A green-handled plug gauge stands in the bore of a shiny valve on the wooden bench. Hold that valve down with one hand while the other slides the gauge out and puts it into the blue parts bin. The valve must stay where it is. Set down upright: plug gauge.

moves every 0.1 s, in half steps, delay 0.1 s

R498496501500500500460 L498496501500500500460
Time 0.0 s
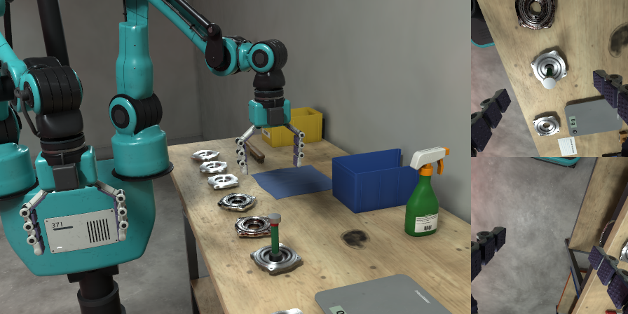C519 R430588411500600500597500525116e369484488 L515588488500600500597500525116e439474537

R504500509499496498460 L498498501500500500460
R516506520496490493460 L496498499500500500460
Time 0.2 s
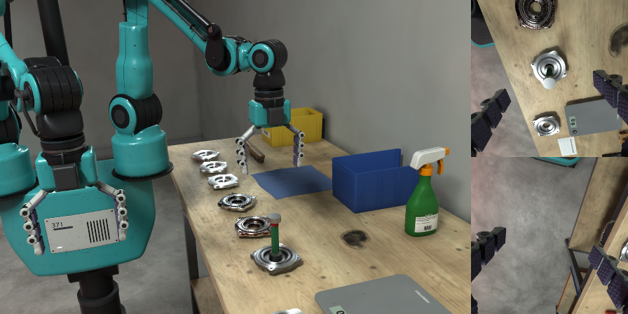C519 R430588411500600500597500525116e369484488 L515588488500600500597500525112e439474537

R531512534493480488460 L497502495500500500460
R542516547490472483461 L498502491500500500471
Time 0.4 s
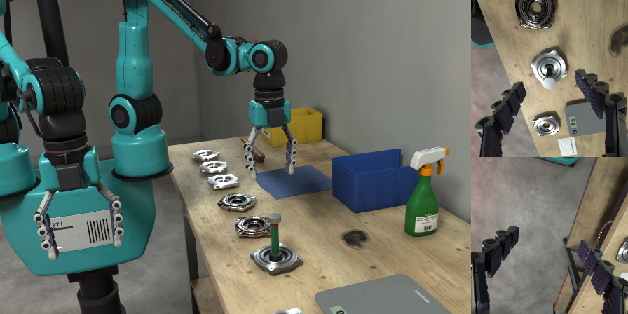C519 R432589413502600499596499528077e369484488 L515588488500600500597500525075e439474537

R552520558488466481500 L499504489
R558524564487464478500 L499506489
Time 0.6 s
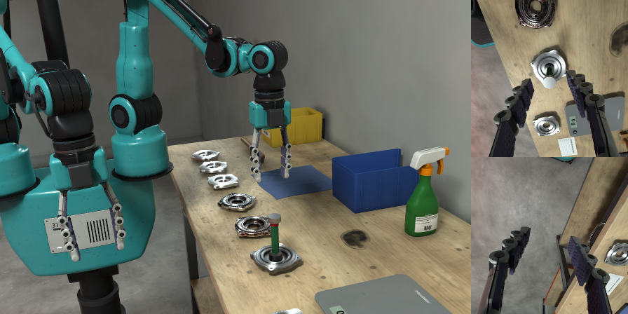C519 R436590417507600496593495536052e369483490 L515589487500600500597500525051e440474536

R564524567485462476500 L497508489
R566526568483460475500 L497508489
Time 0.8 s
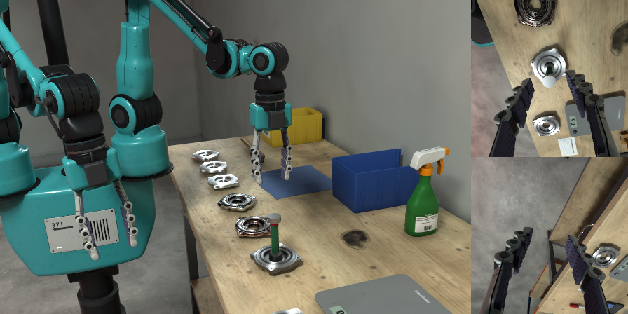C519 R441593422513599493588491546052e369482493 L515590486500600500597500525052e441474536

R567526570483458475500 L499506487
R567526572485458476500 L499506487
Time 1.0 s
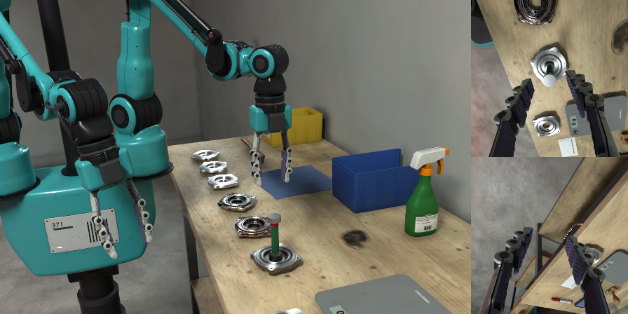C519 R447595428521597490582488557052e369481495 L515591485500600500597500525052e441474535

R567526572485458476500 L499506489
R567526572486458474500 L499508489
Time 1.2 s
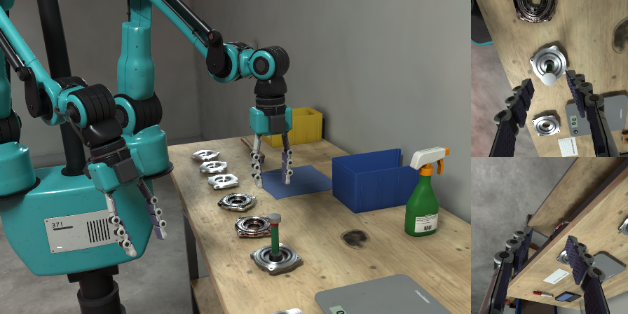C519 R453598433528595489573486567052e370481497 L515591483500600500597500525052e442475534

R567526572486458474500 L497508489
R566524574486460474500 L499508489
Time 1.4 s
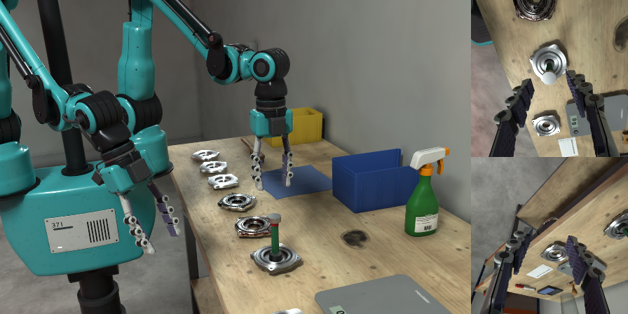C519 R458600439536592489564484576052e371481498 L515592482500600500597500525052e443475533

R567524572485460476500 L499510489
R567524572485458476500 L499510489
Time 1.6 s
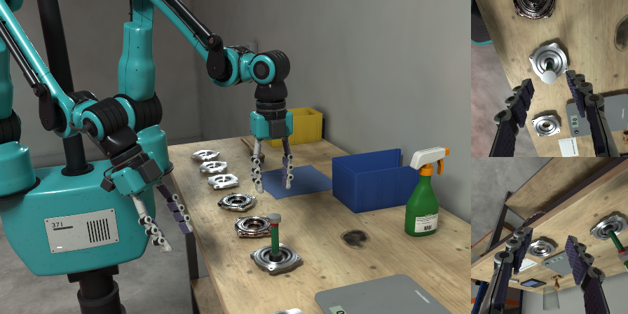C519 R464603445544589490553483583052e373482498 L515593481500600500597500525052e444475532

R567526570485458476500 L498510491
R565528570485458476500 L498510491
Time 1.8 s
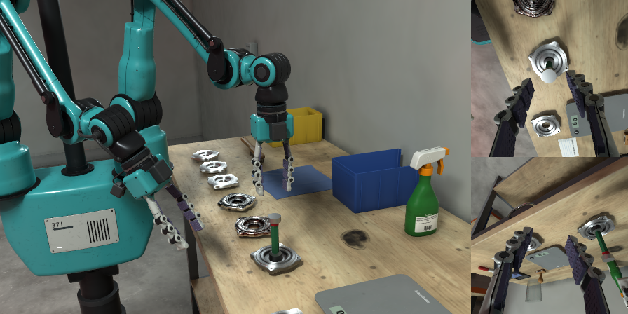C519 R470605451551586491542484590052e376483498 L515595480500600500597500525052e445476532

R565530570485458476500 L498510491
R566530568485458476500 L498510491
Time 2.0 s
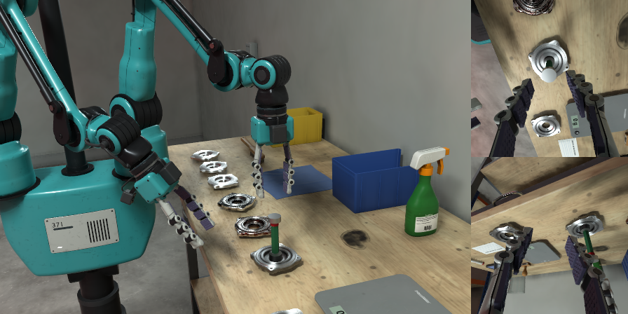C519 R476608456558581494530486594052e380485497 L515596480500600500597500525052e446476531

R566532566485458476500 L498512491
R567536564485460476500 L496512493
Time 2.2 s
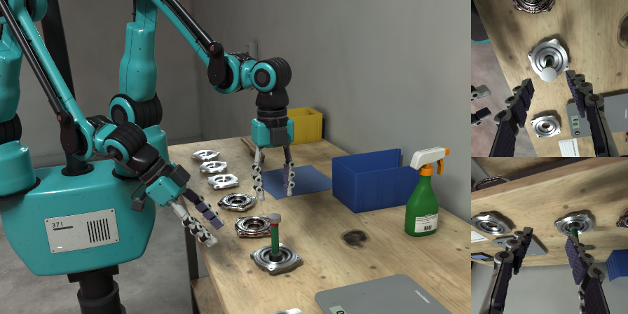C519 R482611462564577498517489598052e385488496 L515597479500600500597500525052e447476530

R566538559487460476500 L498512493
R562540550487462478500 L497510495
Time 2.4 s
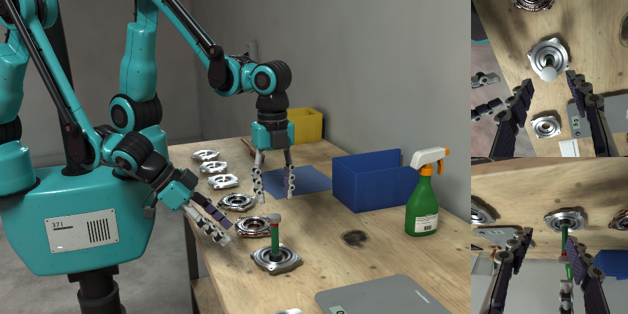C519 R487614467569573502505492600052e390492495 L515598478500600500597500525052e448477529

R552536540488468481500 L497508497
R541532527492474484500 L497506497
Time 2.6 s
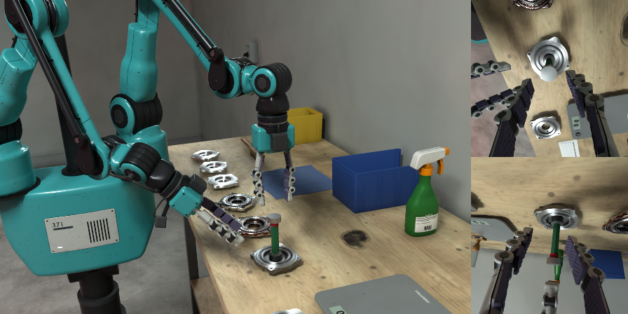C519 R493617471573568507494496600052e395496493 L515599477500600500597500525052e449477528

R527524517495482488500 L496504499
hold
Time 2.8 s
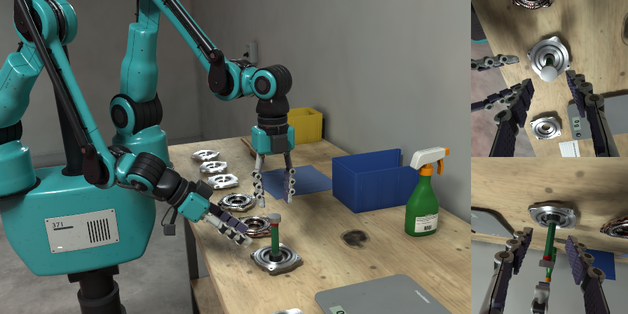C519 R497620473575565511487499599052e400501492 L515600477500600500597500525052e450477528

L498498501
hold
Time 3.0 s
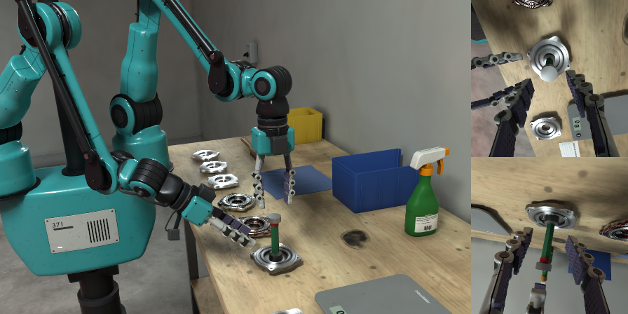C519 R498622474576564512484500599052e402503491 L515601477500600500597500525052e450477527

hold
hold
hold
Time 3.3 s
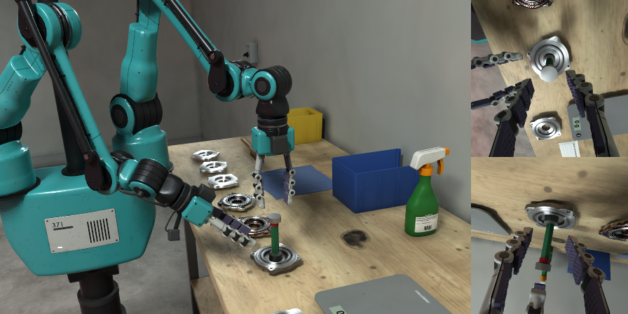C519 R498622474576564512484500599052e402503490 L515601477500600500597500525052e450477527

R498494501 L498494501
L495492503
hold
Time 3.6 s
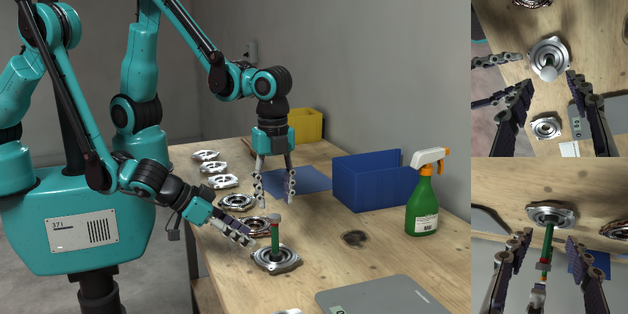C519 R498622474576564512484500599052e402503490 L515600477500600500597500525052e450477527

R497494503
hold
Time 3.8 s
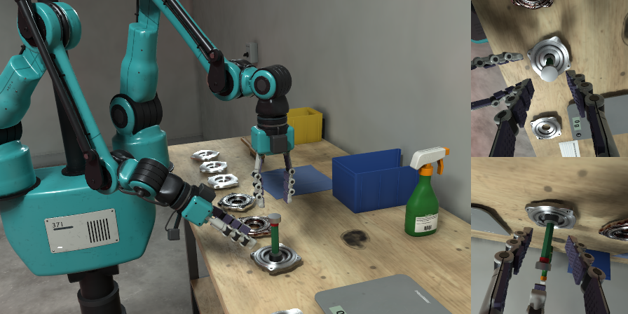C519 R498621474576564512484500599052e402503491 L515600477500600500597500525052e450477528

R498496501
hold
R500498502 L498500501
R517508506 L498512501
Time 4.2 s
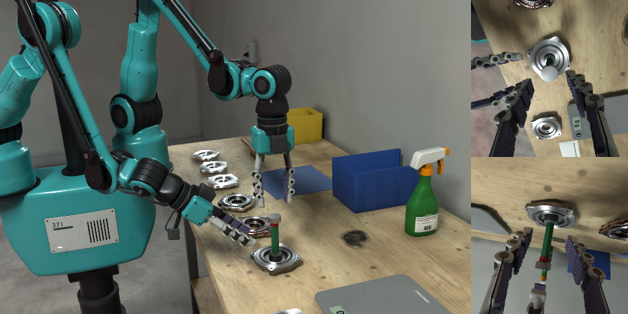C519 R498621474576564512484500599052e401503491 L515600477500600500597500525052e450477528

R539518510 L498526501
R563532513 L498542500
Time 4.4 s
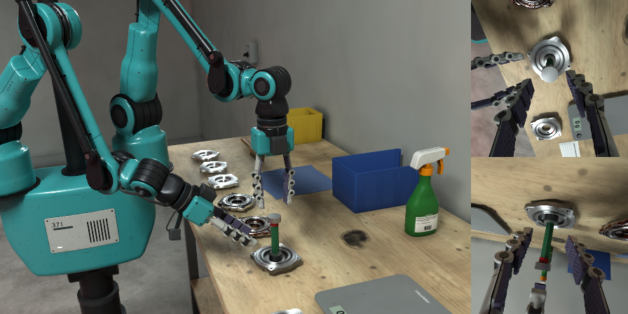C519 R499622474576564512484500599052e402503491 L515601477500600500597500525052e450477527

R574540516 L498552500
R564546516 L498554500
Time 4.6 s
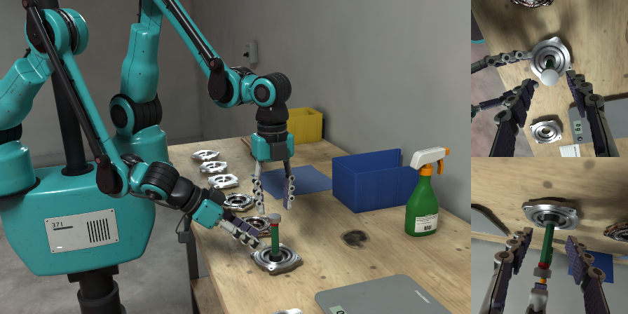C519 R505625475576564512484500599052e405507491 L515605477500600500597500525052e452478526

R544546513 L496546501
R519544507 L496532501
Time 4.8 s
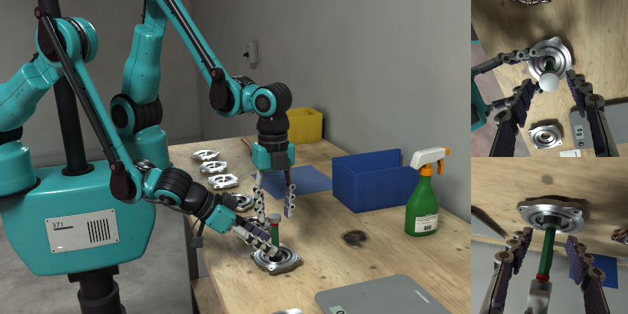C519 R511629476576564512484500599052e409511492 L515610477500600500597500525052e455480523

R503536503 L496520501
R498524501
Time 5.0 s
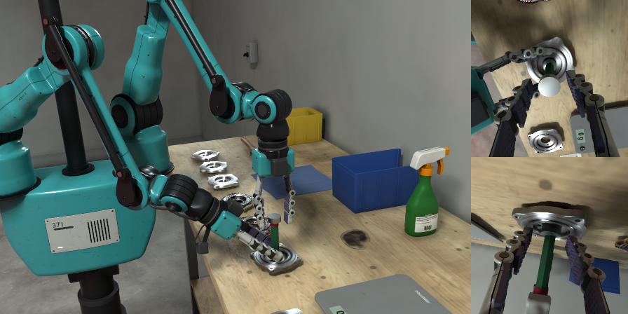C519 R512633477576564512484500599053e412515491 L515613477500600500597500525052e458481521

hold
hold
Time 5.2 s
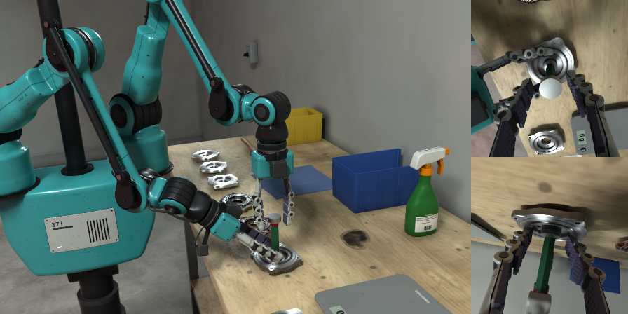C519 R512633477577562512484501599053e413517491 L515614477500600500597500525052e459482520

R498518501501498506497 L502500500500500500460
R498518501501498506508 L500498500500500500460
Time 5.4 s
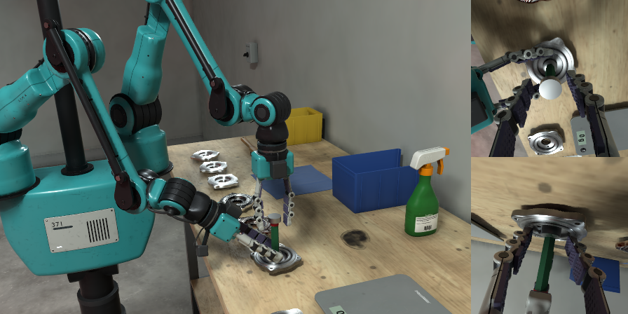C519 R512633477578562512484501599053e413517491 L515614477500600500597500525052e459482520

R498518501500498508490 L500498500500500500460
hold
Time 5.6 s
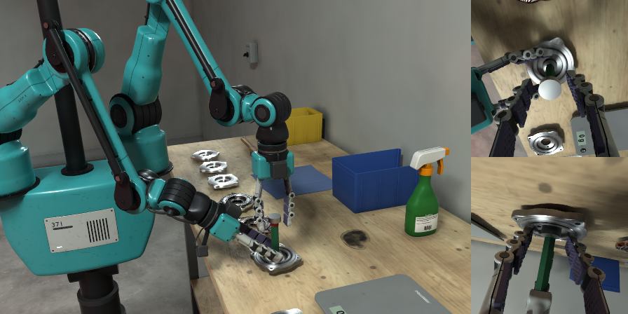C519 R512633477578562512484501599052e413517491 L515614477500600500597500525047e460482520

L500496500500500500462
R500520502501498506505
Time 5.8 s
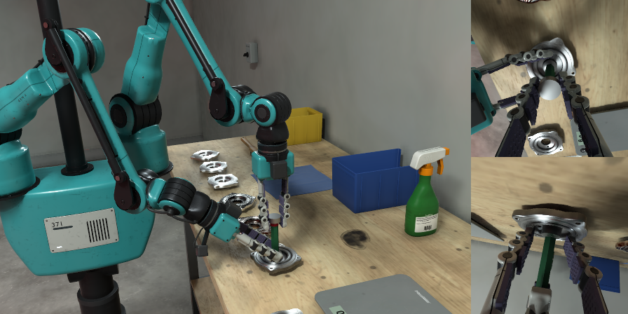C519 R512633477578562512484501599045e413517491 L515614477500600500597500525028e460482520

hold
hold
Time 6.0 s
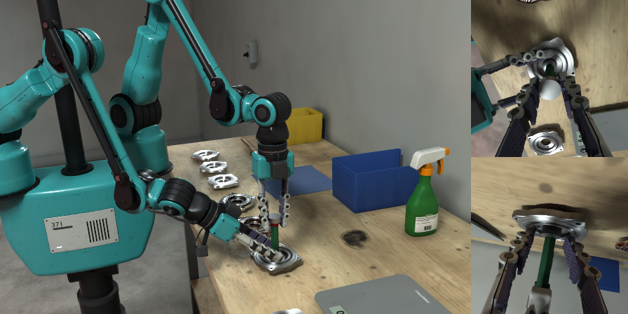C519 R512633477578562512484501599045e413517491 L515614477500600500597500525028e460482520

hold
R498518501500500508497
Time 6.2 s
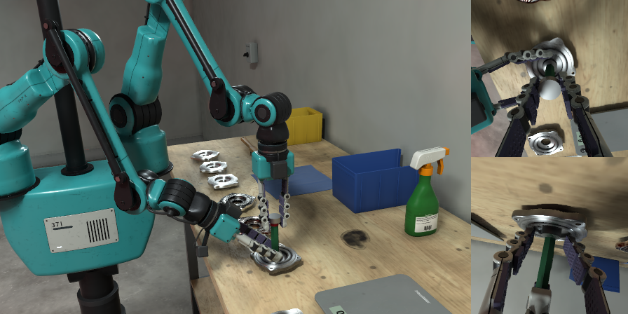C519 R512633477578562512484501599052e413517490 L515614477500600500597500525028e460482520

hold
hold
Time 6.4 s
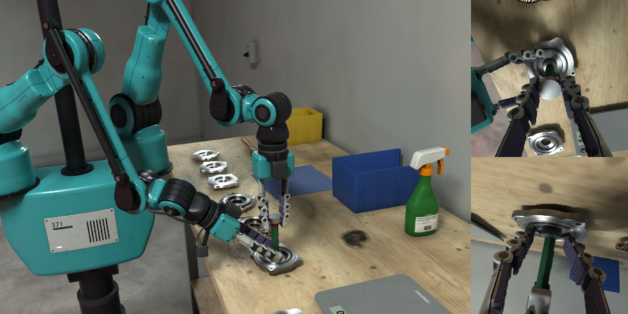C519 R512633477578562512484501599052e413517490 L515614477500600500597500525028e460482520

hold
hold
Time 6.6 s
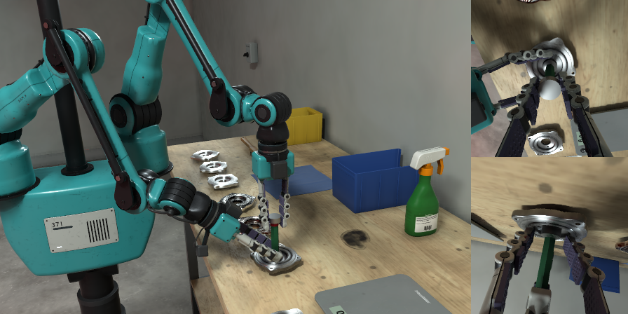C519 R512633477578562512484501599051e413517491 L515614477499600500597500525028e460482520

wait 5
L502490500
L504482501
L504472501
